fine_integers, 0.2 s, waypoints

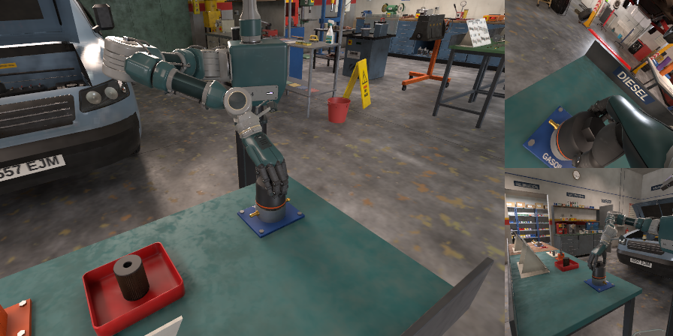R 517 -12 109, -1 0 -100, 84 55 -1, 74, tips 14 4 125, 21 94 127, 4 93 125, -13 93 122, -27 94 108. Base. Camera 1160 -119 531, -86 8 -50, 11 99 -3
51663,-1220,10949,-14902,-27592,127,7395,1434,421,12534,2110,9352,12705,397,9280,12527,-1271,9268,12152,-2739,9379,10752,0,0,0

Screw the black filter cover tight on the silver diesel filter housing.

51778,-1046,10901,-20526,-23800,66,5895,1784,3940,12116,2010,7708,12705,397,8133,12429,-1272,9158,12153,-2721,9402,10750,2,13,10
